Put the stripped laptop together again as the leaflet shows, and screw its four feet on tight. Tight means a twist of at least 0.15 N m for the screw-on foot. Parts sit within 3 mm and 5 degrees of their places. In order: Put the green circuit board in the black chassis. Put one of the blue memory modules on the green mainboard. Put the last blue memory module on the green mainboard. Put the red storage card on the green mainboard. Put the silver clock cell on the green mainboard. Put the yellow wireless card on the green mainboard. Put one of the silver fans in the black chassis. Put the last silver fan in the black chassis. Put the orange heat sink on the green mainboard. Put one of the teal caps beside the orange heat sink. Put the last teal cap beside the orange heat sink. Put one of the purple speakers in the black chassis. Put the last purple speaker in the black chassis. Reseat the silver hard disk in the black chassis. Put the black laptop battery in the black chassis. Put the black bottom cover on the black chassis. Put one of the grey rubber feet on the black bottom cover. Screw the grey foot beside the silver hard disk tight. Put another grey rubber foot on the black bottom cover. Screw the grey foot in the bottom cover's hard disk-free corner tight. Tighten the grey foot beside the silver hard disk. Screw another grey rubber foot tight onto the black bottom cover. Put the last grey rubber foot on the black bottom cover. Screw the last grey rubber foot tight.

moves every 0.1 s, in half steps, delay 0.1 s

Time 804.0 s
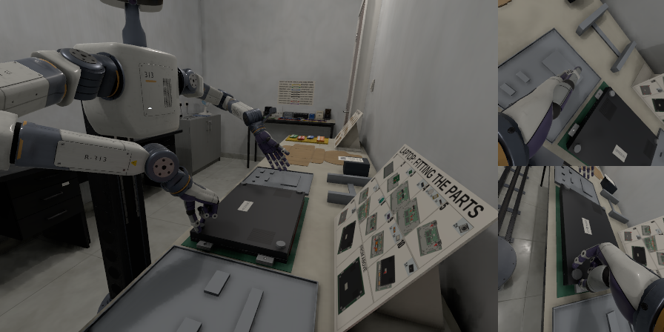C517 R467587391499600501576500565001t501536624i530559626m507545570r490542563l478541557e388512327 L525568489500550414430438464029t556396574i527357597m504346602r482355597l460377585e464515591

Rt509506499i495493498
Ri495493497
Rt509505499i495493497
Rt510505498i495493497
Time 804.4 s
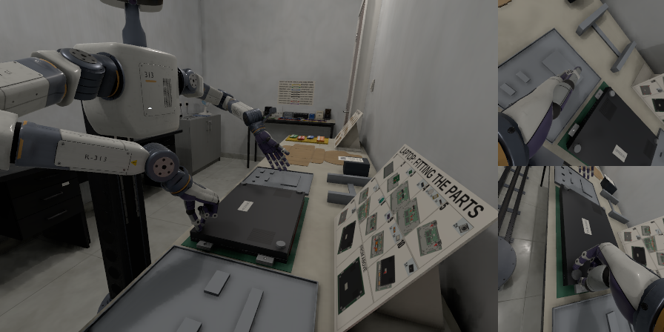C517 R467587391499600501576500565001t504536624i526560626m507545570r490542563l478541557e388512327 L525568489500550414430438464029t556396574i527357597m504346602r482355597l460377585e464515591

Rt510506498i494493497
Rt511506498i494493497
Rt511508497i495492497
Rt510509497i496491497
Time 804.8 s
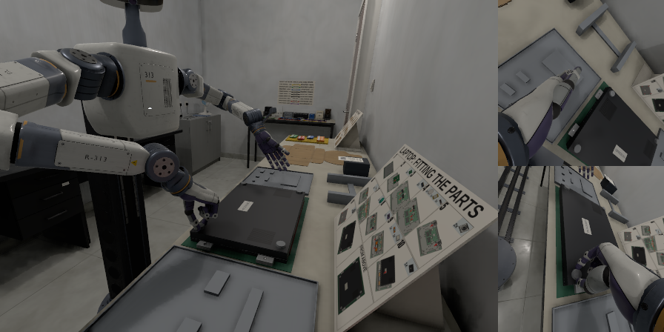C517 R467587391499600501576500565006t509533624i520563626m507545570r490542563l478541557e388512327 L525568489500550414430438464029t556396574i527357597m504346602r482355597l460377585e464515591

Rt508510497
Rt503499500i498501500
Rt502496500i499504500
Rt501496500i500504500
